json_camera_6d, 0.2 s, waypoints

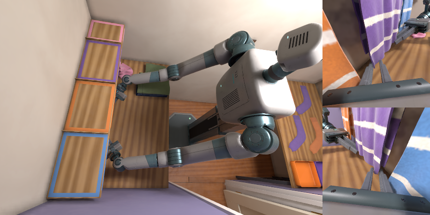R -404 4 1120, -63 78 5, -77 -63 9, 21. L -405 193 1056, -62 -56 55, 78 -52 35, 23. Base. Camera 1202, 17 -34 -92
{"right": {"position": [-0.404, 0.004, 1.120], "rotation": [-0.102, -0.014, -0.995, -0.772, -0.630, 0.087], "gripper": 0.021}, "left": {"position": [-0.405, 0.193, 1.056], "rotation": [-0.092, -0.642, -0.762, 0.780, -0.521, 0.345], "gripper": 0.023}, "base": [0.000, 0.000, 0.000]}

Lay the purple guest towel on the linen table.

{"right": {"position": [-0.401, 0.008, 1.120], "rotation": [-0.101, -0.012, -0.995, -0.772, -0.630, 0.086], "gripper": 0.016}, "left": {"position": [-0.402, 0.191, 1.058], "rotation": [-0.093, -0.641, -0.762, 0.781, -0.521, 0.343], "gripper": 0.019}, "base": [0.000, 0.000, 0.000]}
